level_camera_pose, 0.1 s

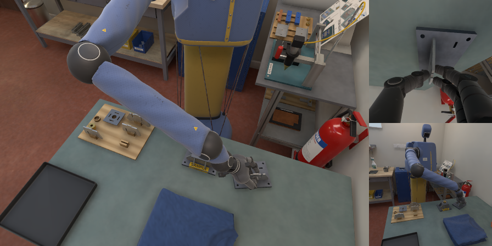R 288 871 353, 63 77 11, -9 -7 99, 7, tips 0 -13 176, 15 15 178, -15 16 178. Camera 941, 0 81 58, 100 0 0
R572718338563577511491493599007t500500500i500500500m500500500

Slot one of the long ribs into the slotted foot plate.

R572718338563577511491493599022t500491500i500506500m500506500
